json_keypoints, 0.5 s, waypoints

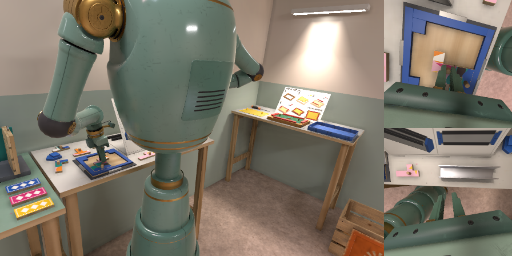R 215 -296 151, 25 7 -97, 26 -97 0, 20. L 334 104 34, 0 -17 -99, -100 1 0, 11. Base. Camera -574 494 516, 65 -69 -32, -71 -70 8
{"right": {"points": [184.9, -304.2, 267.3, 209.9, -276.8, 151.4, 220.1, -315.2, 151.4]}, "left": {"points": [333.5, 124.3, 152.1, 318.4, 104.0, 33.8, 349.0, 103.8, 33.8]}, "base": [0.0, 0.0, 0.000]}

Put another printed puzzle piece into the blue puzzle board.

{"right": {"points": [184.7, -304.2, 267.6, 209.7, -276.7, 151.7, 219.9, -315.1, 151.7]}, "left": {"points": [333.8, 125.1, 149.8, 324.0, 104.8, 31.5, 344.0, 104.7, 31.5]}}
